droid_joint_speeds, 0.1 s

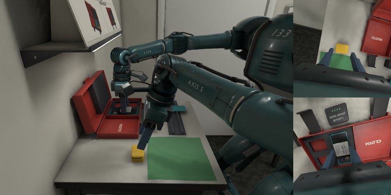R joints 85 9 -89 53 -94 87 -136, 587 -62 35, 0 0 -100, 0 100 0, 43. L joints 80 46 -81 109 67 -85 -118, 503 184 69, 34 0 -94, 0 -100 0, 54. Torso joints 307. Base. Camera 479 592 378, 2 -91 -42, -100 -2 -1

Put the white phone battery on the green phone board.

[-0.02, 0.00, -0.01, -0.01, -0.01, -0.02, 0.00, 0.66, 0.00, 0.00, 0.00, 0.00, 0.00, 0.00, 0.00, 0.51, 0.000, 0.000, 0.000, 0.00]
